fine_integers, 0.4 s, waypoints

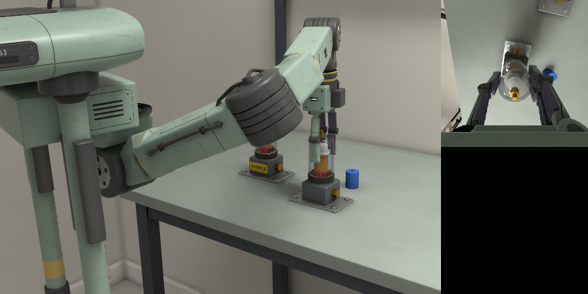R 635 -112 120, 0 0 -100, 89 46 0, 53. Base. Camera -176 -1008 511, 50 81 -30, 84 -54 -4
63480,-11232,11955,16378,26801,-67,5297,0,0,0

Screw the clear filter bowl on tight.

63480,-11232,11955,26469,16837,4,4658,-67,-3,-1
